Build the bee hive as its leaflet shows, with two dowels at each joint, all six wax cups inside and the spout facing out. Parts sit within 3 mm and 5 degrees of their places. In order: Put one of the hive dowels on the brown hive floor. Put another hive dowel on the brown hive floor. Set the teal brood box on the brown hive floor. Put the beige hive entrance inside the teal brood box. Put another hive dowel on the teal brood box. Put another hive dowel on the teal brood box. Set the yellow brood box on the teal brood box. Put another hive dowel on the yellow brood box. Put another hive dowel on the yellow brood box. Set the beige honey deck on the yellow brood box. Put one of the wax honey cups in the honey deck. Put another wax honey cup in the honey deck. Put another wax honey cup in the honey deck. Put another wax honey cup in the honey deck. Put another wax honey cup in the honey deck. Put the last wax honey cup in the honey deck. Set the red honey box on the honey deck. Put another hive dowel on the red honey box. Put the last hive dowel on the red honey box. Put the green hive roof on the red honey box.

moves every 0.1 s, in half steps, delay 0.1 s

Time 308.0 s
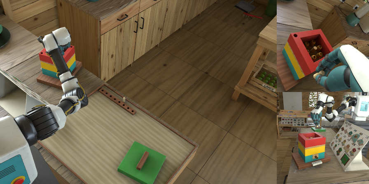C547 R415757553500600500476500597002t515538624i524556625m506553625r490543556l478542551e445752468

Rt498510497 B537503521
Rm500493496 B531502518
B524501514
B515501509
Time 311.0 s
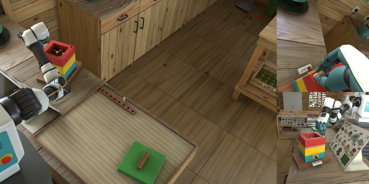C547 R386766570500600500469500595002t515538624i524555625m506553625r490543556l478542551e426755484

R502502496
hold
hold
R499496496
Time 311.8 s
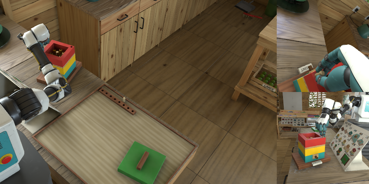C547 R386768569500600500469500595002t515538624i524555625m506553625r490543556l478542551e427756483

hold
hold
hold
Rt499505498i499497499m500496498
Rt500501500i500499500m500499500
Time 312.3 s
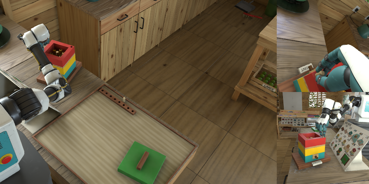C547 R386768569500600500469500595002t515538624i524555625m506553625r490543556l478542551e427756483

Rt500498500i500502500m500502500
Rt500496500i500504500m500505500
Rt500490500i501511500m500513500r500499502l500499501
Rt500488500i499513500m500516500r500498504l501497503
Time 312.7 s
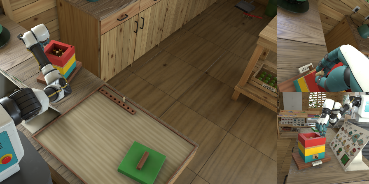C547 R386768569500600500469500595007t515535625i524558626m506555625r490543556l478542551e427756483

Rt500492500i499509500m500510500r500499503l501498505
Rt500497500i499503500m500503500r500499506
Rl500500502
Ri500499500r500499505l500500502
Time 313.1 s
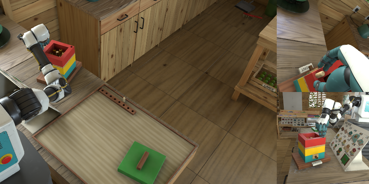C547 R386768569500600500469500595029t515525625i524569626m506569625r490541561l479539555e427756483

R499492499r500500502
R499484499r500500502l500500502
R497472497l500500502
R499458496
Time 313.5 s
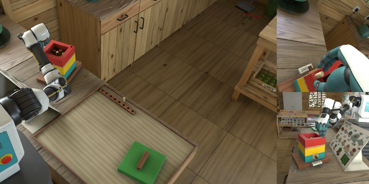C547 R386766569500600500469500595029t515525625i524568625m506568625r490540565l478539558e426755484

R499452496l500500502
R500454497
R500466497
R500482497l501500500
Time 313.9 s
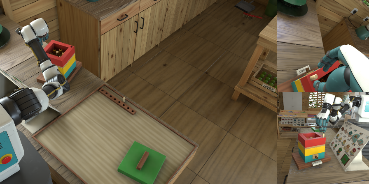C547 R386759569500600500469500595028t515525625i524568625m506568625r490540566l478539560e425752486

hold
hold
hold
B497501495
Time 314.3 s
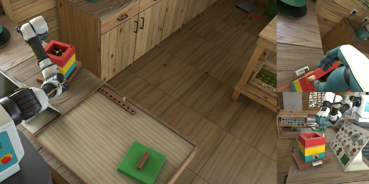C547 R386757569500600500469500595028t515525625i524568625m506568625r490540566l479539560e424752486

B490503481
B481506463
B474509451
B472510448
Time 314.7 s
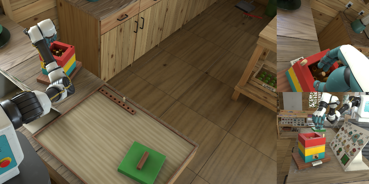C547 R402757564500600499476501597028t515525625i524568625m506568625r490540566l479539560e432752480

B476509454
B484505469
B493502485
B493499485
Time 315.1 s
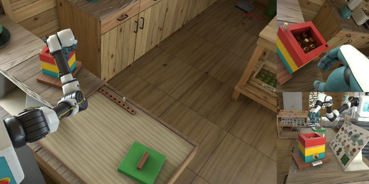C547 R428755548500600501488499599028t515525625i524568625m506568625r490540566l479539560e448752462

B486497470
B478495454
B474495447
B475495450
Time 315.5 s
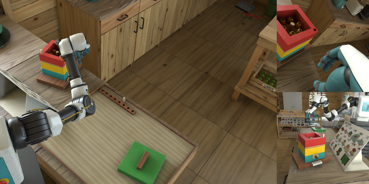C547 R450758542500600499498501600028t515525625i524568625m506568625r490540566l479539560e460751452

B482497464
B492499483
hold
hold
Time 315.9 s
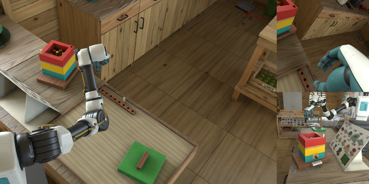C547 R471756527500600501507499600028t515525625i524568625m506568625r490540566l479539560e473752438

hold
hold
hold
hold
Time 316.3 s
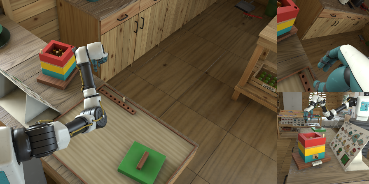C547 R469757530500600500507500600028t515525625i524568625m506568625r490540566l479539560e473752438

hold
hold
hold
hold
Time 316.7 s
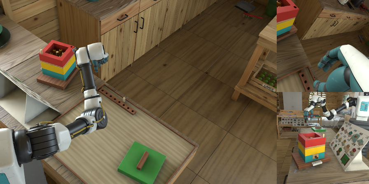C547 R469757529500600500507500600028t515525625i524568625m506568625r490540566l479539560e473752438

R531494495500506500500
R564490491500514500500
R588492489500522500500
R596502489500528500500
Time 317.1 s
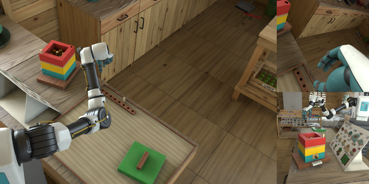C547 R478756529500600500514500599028t515525625i524568625m506568625r490540566l479539560e478750437

R591526491500532500500
R584552492500536500500
R563574495501536498500
R544588497501536498500
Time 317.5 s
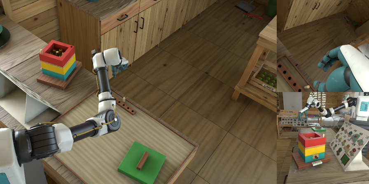C547 R498767527500600499540501592028t515525625i524568625m506568625r490540566l479539560e488748430

R533598496501534498500
R529600494501532498500
R530598492500530500500
R528590493500524500500
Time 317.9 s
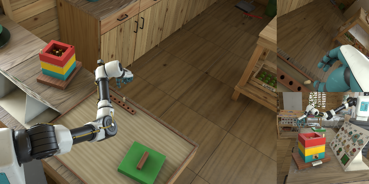C547 R505785527500600500558501581028t515525625i524568625m506568625r490540566l479539560e484754428

R519570493501516498500
R507550495501508498500
R502524496
hold
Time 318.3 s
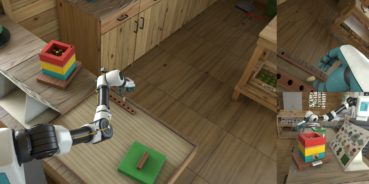C547 R508800526500600499566501575028t515525625i524568625m506568625r490540566l479539560e480758428

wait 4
R499494497
hold
hold
R499496497
hold
hold
R500516496
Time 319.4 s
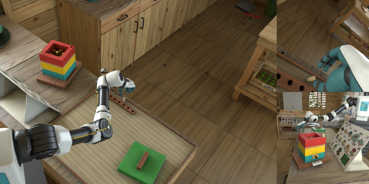C547 R509800526500600500566500575028t515525625i524568625m506568625r490540566l479539560e480758428

R503534495
R502544492
R501536494
R499530493
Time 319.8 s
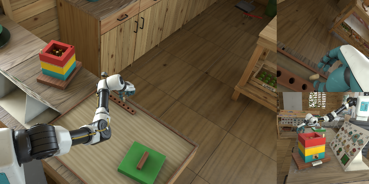C547 R509807526500600499566501575028t515525625i524568625m506568625r490540566l479539560e478760427

R498520495
R497510496
hold
hold
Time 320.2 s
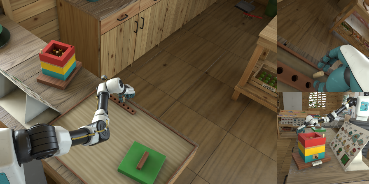C547 R509811525500600500566500575028t515525625i524568625m506568625r490540566l479539560e477761427

Rt500506500i500495500m500496500
hold
Rt500506500i500494500m500496500
Rt500506500i500494500m500496500
Rt499505500i500494500m500496501
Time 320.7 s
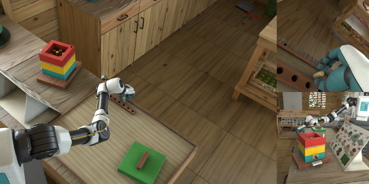C547 R509811525500600500566500575018t516530625i524563626m506564625r490540566l479539560e477761427

Rt499505500i500494500m500496501
Rt500506500i500494500m500495500
Rt500506500i500494500m500494500
Rt500501499i500499499m500494499
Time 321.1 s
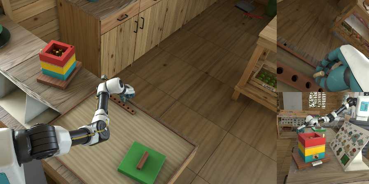C547 R509811525500600500566500575008t515536625i524557626m506559626r490540566l479539560e477761427

R499492497m500494500
R499484497t501507498i499495498m500499499
R499472497t501512498i499493499m500499499r500500499l500500499
R497460496t501514497i498492499m500498498r500500497l500500497
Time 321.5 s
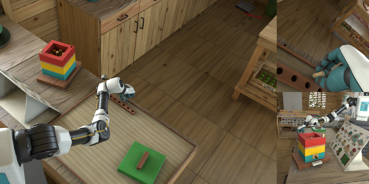C547 R509810525500600500566500575004t514536625i524556626m506554626r490540566l479539560e477761427

R499438497i498492498m500496498
R501420498i498491497r500500497l501500497
R503404499t503510497r500500497l501501498
R501394498l501501498
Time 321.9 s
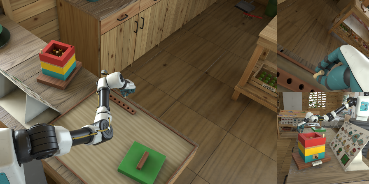C547 R509799525500600500566500575002t513539625i525556627m507555625r490540563l479539557e481758426

R501390498t504511497i497492497r500500497l500500498
R499392497499502502500
R500394500r499500497l500500498
R501396503
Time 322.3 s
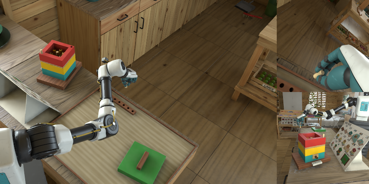C547 R510778526500600500567500575001t513539625i525555627m507555625r491540560l479540554e486751429

R504408511
R505428518r500501499l500501499
R500460513
hold
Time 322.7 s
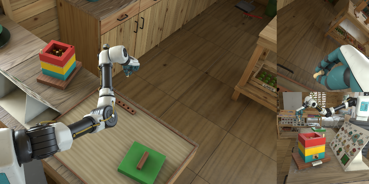C547 R511759528499600500567501574001t513539625i525556627m507555625r490540558l479540552e483744437

R499496497t504511497r500501499l500501499
hold
hold
hold
